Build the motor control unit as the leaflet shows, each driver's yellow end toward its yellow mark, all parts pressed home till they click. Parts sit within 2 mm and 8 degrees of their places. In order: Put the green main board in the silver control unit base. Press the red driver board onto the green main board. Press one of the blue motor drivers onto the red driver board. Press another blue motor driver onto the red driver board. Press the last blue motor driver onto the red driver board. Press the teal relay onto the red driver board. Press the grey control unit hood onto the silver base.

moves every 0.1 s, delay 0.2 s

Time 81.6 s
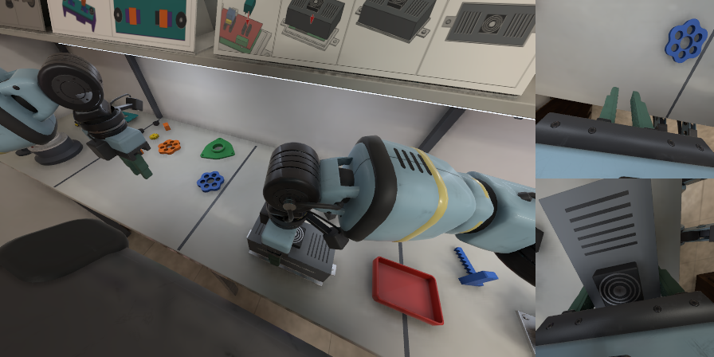C548 R506602289500600499460499408080e581549268 L420585328500600500591500459022e360542280 E523549

R500505500
R500504500
R500505500
R500508500
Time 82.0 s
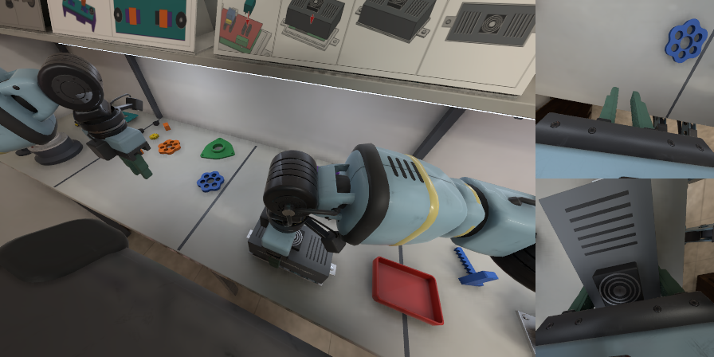C548 R506605289500600500460500408080e581551268 L420585328500600500591500459022e360542280 E523549

R500512500
R500515500
R500515500
hold
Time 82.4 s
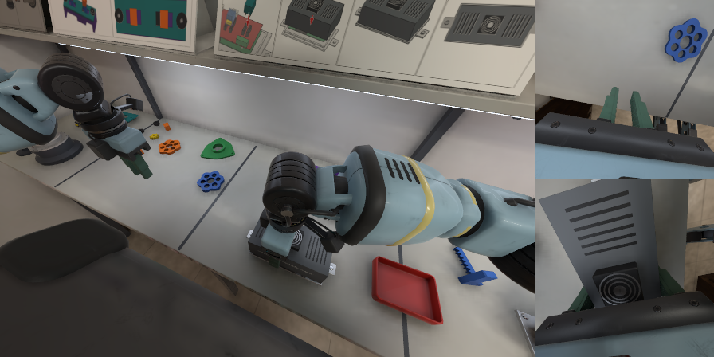C548 R506606289500600500460500408080e580552268 L420585328500600500591500459022e360542281 E523549

hold
R500506500
R500499500
R500497500
hold
